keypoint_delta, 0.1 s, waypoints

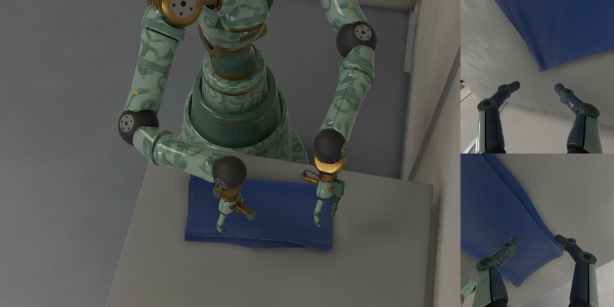R -38 1400 652, -2 99 -14, -62 -12 -78, 39, tips 0 -25 96, 0 25 97. L 164 1400 657, 0 86 -52, 63 40 66, 39, tips 0 25 96, 0 -25 96. Camera 1479, -2 86 50, 100 3 0

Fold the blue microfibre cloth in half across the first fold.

R548498501512499495490500503t500500500i500501500 L504498514502496494494506511t500501500i500500500
